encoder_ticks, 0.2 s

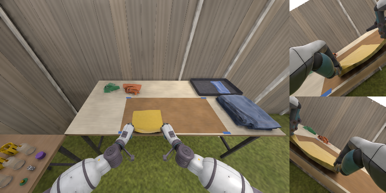R joints 5 48 -43 124 -41 -40 78, 503 -137 860, 58 14 -80, 78 19 60, 0, tips 18 50 153, 28 60 154, 5 60 154. L joints 5 42 -44 124 -40 -42 72, 503 93 859, 59 -14 -80, -77 19 -60, 0, tips 18 -49 153, 29 -55 152, 5 -63 155. Torso joints 563. Base. Head 0 42. Camera 117 0 1550, 74 0 -67, 0 -100 0
2101,2594,1554,3461,1585,1589,2938,0,18,50,153,28,60,154,5,60,154,2106,2524,1545,3455,1591,1571,2867,0,18,-49,153,29,-55,152,5,-63,155,563,0,0,2048,2047,2525

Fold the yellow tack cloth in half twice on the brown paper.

2182,2621,1518,3481,1756,1531,2848,0,24,75,142,29,44,147,6,52,150,2184,2550,1512,3476,1762,1503,2781,0,24,-77,142,29,-44,147,7,-52,150,563,0,0,2048,2047,2524
